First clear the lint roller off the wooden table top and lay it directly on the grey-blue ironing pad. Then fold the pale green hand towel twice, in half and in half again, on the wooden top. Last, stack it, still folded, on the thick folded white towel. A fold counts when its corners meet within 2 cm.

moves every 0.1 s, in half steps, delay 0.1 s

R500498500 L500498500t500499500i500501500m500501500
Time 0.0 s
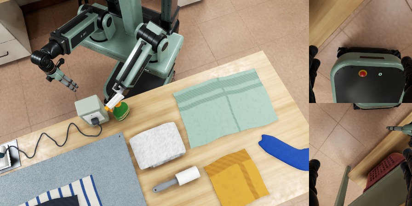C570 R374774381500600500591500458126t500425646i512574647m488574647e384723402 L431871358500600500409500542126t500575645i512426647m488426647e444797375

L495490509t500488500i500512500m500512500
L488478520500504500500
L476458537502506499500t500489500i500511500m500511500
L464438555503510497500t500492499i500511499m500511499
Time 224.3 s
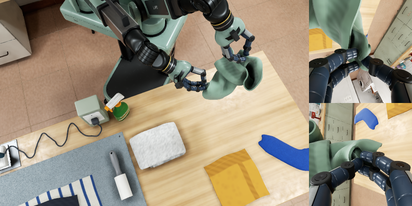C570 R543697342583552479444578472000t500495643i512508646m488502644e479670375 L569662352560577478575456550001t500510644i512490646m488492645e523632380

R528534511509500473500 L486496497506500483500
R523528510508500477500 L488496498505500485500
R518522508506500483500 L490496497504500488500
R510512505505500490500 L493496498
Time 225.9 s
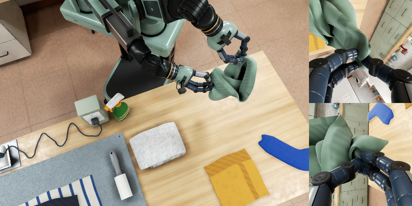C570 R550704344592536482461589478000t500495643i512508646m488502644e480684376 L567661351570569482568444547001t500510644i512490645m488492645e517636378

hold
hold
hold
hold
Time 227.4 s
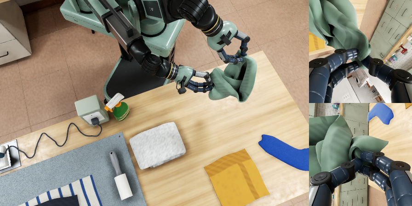C570 R550704344592536483461589478000t500495643i512508646m488502644e480684376 L567661351569570482568444548001t500510644i512490645m488492645e517636378

R500494515500490500500 L499500470491492521500
R500494517500488500500 L498500467490490523500
R500494517500488500500 L497500465488490524500
R501494519500488500500 L497500465488490524500
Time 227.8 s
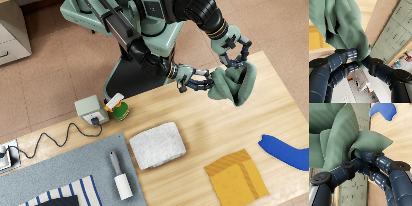C570 R550704347593535487462589476000t500495643i512508646m488502644e479684375 L567662346562576482571454553001t500510644i512490645m488492645e521632374

R502492521500488500500 L498502467489490526500
R507488523500486500500 L497502465488488524500
R510486526500486500500 L494504464486488525500
R515482528500486500500 L491506461485486523500
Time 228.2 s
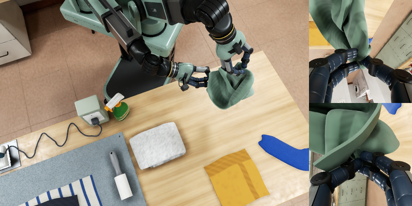C570 R551703350593536494464589473000t500495643i512508646m488502644e480683375 L567662340552583480574469560001t500509644i512490646m488492645e526628369

R518480529500486500500 L489508461485486523500
R521478531500486500500 L489508461487486522500
R521478531500488500500 L487506462487486520500
R518480525500490500500 L489506468490488517500
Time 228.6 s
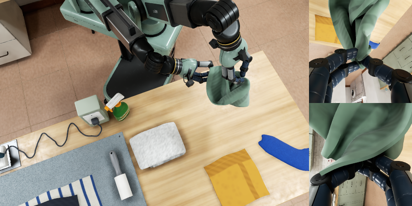C570 R555700356593536502466589470000t500495643i512508646m488502644e483681375 L565664333542588477571484568001t500509644i512490646m488492645e530627364

R514484520499492498500 L490504476491492514500
R507490512 L494502485
hold
L496498500498498501500
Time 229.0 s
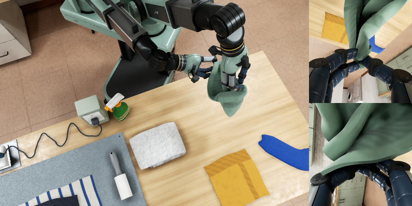C570 R558698359593536506468589468000t500495643i512508646m488502644e485679376 L564665328535590474568494573001t500509644i512490646m488492645e533626361

hold
hold
hold
hold
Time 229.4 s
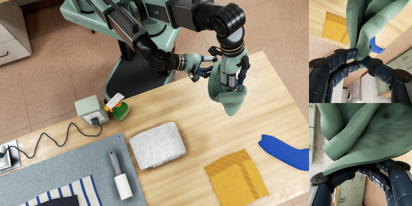C570 R558697360593535506468589468000t500495643i512508646m488502644e485679376 L564666328535590474568495573001t500509644i512490646m488492645e533626361

hold
hold
hold
hold
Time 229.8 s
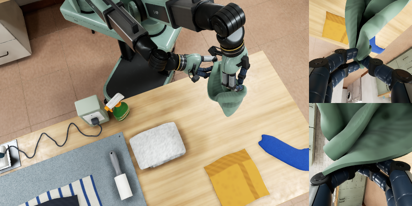C570 R558697360593535506468589468000t500495643i512508646m488502644e485679376 L564666328535590474568495573001t500509644i512490646m488492645e533626361

hold
hold
hold
hold
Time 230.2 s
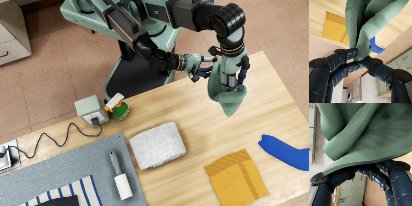C570 R558697360593535506468589468000t500495643i512508646m488502644e485679376 L564666328535590474568495573001t500509644i512490646m488492645e533626361

R498496501501500497500 L502500484
R498496501504500494500 L506502467
R498496501505500490500 L515508445
R500496500507500484500 L519514433
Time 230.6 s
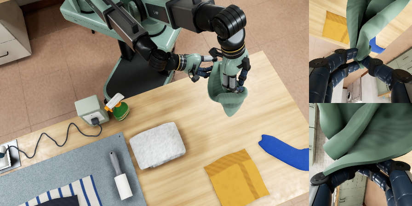C570 R558697360594534507469590469000t500495643i512508646m488502644e485679376 L564666326535590474568495573001t500509644i512490646m488492645e533626359

R500492500507500480500 L517530429
R500486500508500477500 L514544432
R498482501508500477500 L510560442
R498480501508500477500 L506566455
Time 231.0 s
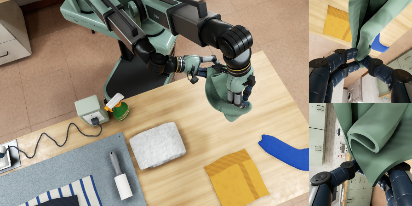C570 R558696360597524508479594473000t500495643i512508646m488502644e484683375 L568671314535590474568495573001t500509644i512490646m488492645e537629349

R499482503506500483500 L504560466
R499484503505500485500 L501546476
L499526487
Lm500507497
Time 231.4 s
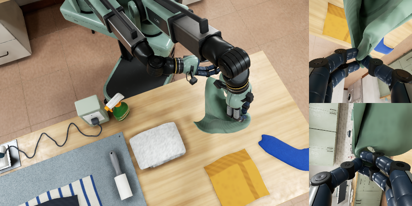C570 R559693360599513508489597477000t500495643i512508646m488502644e483686375 L569681308535590474568495574001t500509644i512490646m488492645e538638343

hold
hold
hold
hold
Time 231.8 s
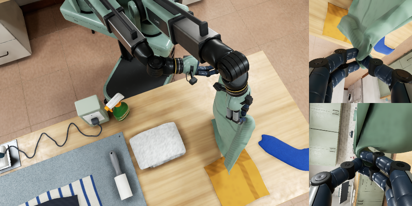C570 R559693360599511508491597477000t500495643i512508646m488502644e483687375 L569683307535590474568495573001t500509644i512490646m488492645e538640343

hold
hold
hold
hold
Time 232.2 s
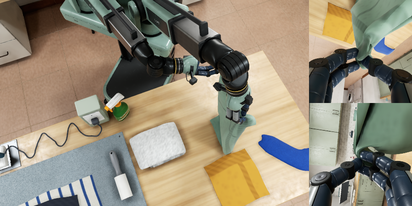C570 R559693360599511508491597477000t500495643i512508646m488502644e483687375 L569683307535590474568495573001t500509644i512490646m488492645e538640343

hold
hold
hold
hold
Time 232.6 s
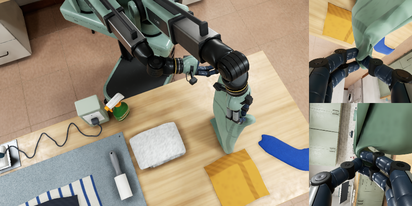C570 R559693360599511508491597477000t500495643i512508646m488502644e483687375 L569683307535590474568495573001t500509644i512490646m488492645e538639343

hold
hold
hold
hold
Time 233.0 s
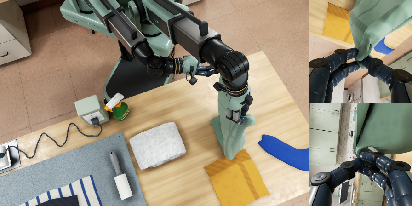C570 R559693360599511508491597477000t500495643i512508646m488502644e483687375 L569683307535590474568495573001t500509644i512490646m488492645e538639343

hold
hold
hold
hold
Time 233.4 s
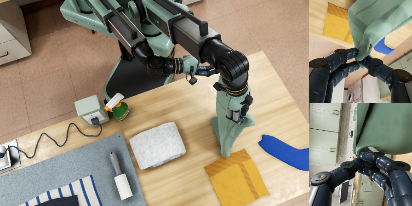C570 R559693360599511508491597477000t500495643i512508646m488502644e483687375 L569683307535590474568495573001t500509644i512490646m488492645e538639343

hold
hold
hold
hold
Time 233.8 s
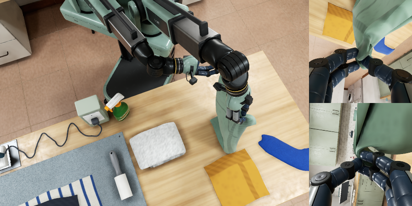C570 R559693360599511508491597477000t500495643i512508646m488502644e483687375 L569683307535590474568495573001t500509644i512490646m488492645e538639343

hold
hold
hold
hold
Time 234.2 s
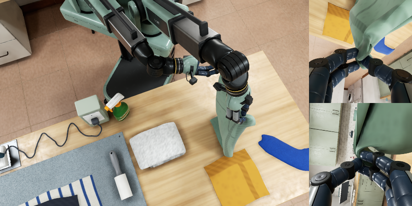C570 R559693360599511508491597477000t500495643i512508646m488502644e483687375 L569683307535590474568495573001t500509644i512490646m488492645e538639343

hold
hold
hold
hold
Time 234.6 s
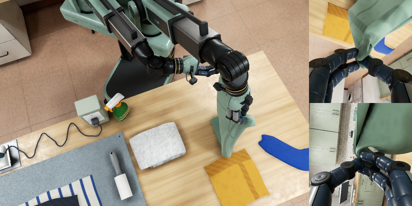C570 R559693360599511508491597477000t500495643i512508646m488502644e483687375 L569683307535590474568495573001t500509644i512490646m488492645e538639343

hold
hold
hold
hold
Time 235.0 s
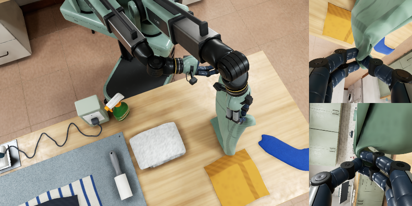C570 R559693360599511508491597477000t500495643i512508646m488502644e483687375 L569683307535590474568495573001t500509644i512490646m488492645e538639343

hold
hold
hold
hold
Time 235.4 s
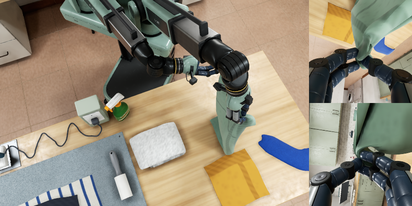C570 R559693360599511508491597477000t500495643i512508646m488502644e483687375 L569683307535590474568495573001t500509644i512490646m488492645e538639343

hold
hold
hold
hold
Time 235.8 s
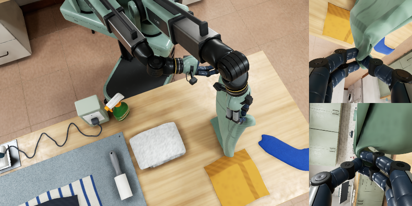C570 R559693360599511508491597477000t500495643i512508646m488502644e483687375 L569683307535590474568495573001t500509644i512490646m488492645e538639343

hold
hold
hold
hold
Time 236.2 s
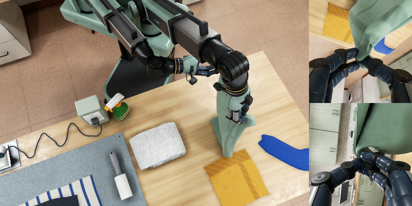C570 R559693360599511508491597477000t500495643i512508646m488502644e483687375 L569683307535590474568495573001t500509644i512490646m488492645e538639343

hold
hold
hold
hold
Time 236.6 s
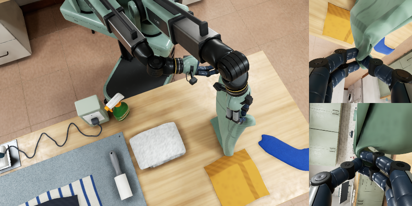C570 R559693360599511508491597477000t500495643i512508646m488502644e483687375 L569683307535590474568495573001t500509644i512490646m488492645e538639343

hold
hold
hold
hold
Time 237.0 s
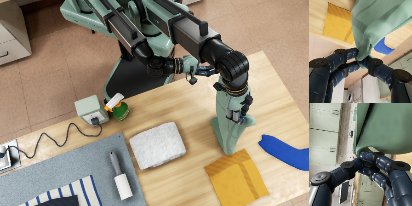C570 R559693360599511508491597477000t500495643i512508646m488502644e483687375 L569683307535590474568495573001t500509644i512490646m488492645e538639343

R485486500499500503500 L503486507500502500500
R471470498497502508500 L508472516498504501500
R453450495493502516500 L516452530498508501500
R440434496491504521500 L521440541498510501500
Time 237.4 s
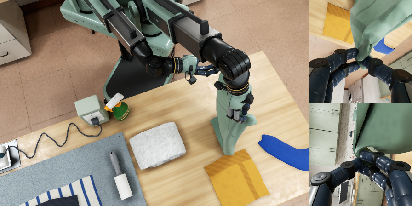C570 R557691360599513508489597477000t500495643i512508646m488502644e482685375 L570681308534590474568495573001t500509644i512490646m488492645e539638344

R433428494488506524500 L524434551498510501500
R433430494487506527500 L524438555498510501500
R439440492486506529500 L519450553498510501500
R448452493486506531500 L513462551
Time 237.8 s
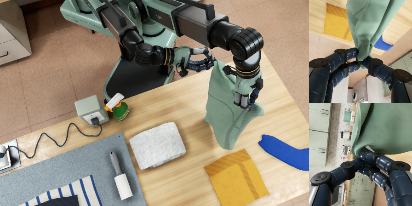C570 R547680359596526504476593471000t500495643i512508646m488502644e474670377 L574671316532590471573496569001t500509644i512490646m488492645e543630351

R455460494487506533500 L511472549500508500500
R457464493485508534500 L509476550
R459466495485508534500 L507480551500506500500
R461468494485508534500 L505482552498506501500
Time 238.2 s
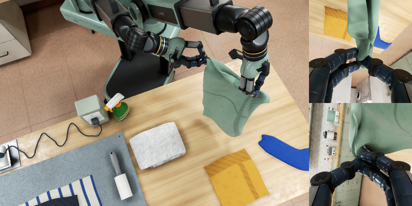C570 R539674357590544498458584465000t500495643i512508646m488502644e471655379 L577666324530590469576497565001t500509644i512489646m488492645e546626360

R465470492485506534500t500507497 L502484555498508501500
R468472489485506534500 L501486558
R475478491488506529500 L499490548501506502500
R484486493i500494498m500495499 L499492530
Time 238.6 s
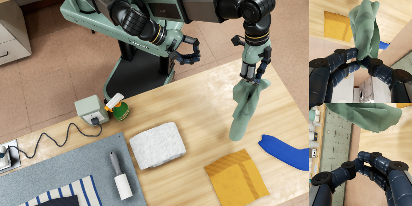C570 R532669356579561489441570461000t500497642i512504644m488502644e472643381 L578664333529590467578498562001t500509644i512489646m488492645e547624369

hold
Rm500494498
Rt500504499i500496499m500496499
Rt500498501i500501501m500501501
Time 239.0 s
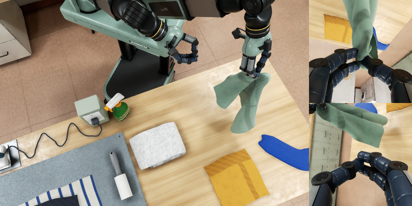C570 R531668355574566486435564460000t500497643i512504645m488502645e473639382 L578663337527590467579499561001t500509644i512489646m488492645e548624372

Rt500497501m500502501
Rt500498501
hold
hold
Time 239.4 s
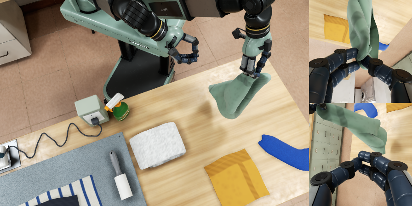C570 R531668355574566486435564460000t500494644i512505646m488503645e473639382 L578663337527590467579498561001t500509644i512489646m488492645e548624372

Rt500501500m500499500
hold
hold
hold
